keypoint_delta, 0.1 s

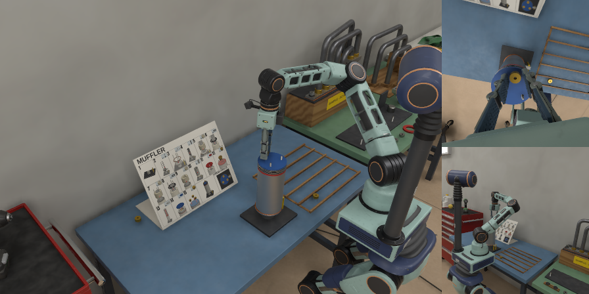R 161 832 1187, -1 100 1, 34 0 94, 33. Base. Camera 1144, 0 57 82, 100 0 0

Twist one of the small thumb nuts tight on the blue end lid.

R500500500507500520493500480 B500500500
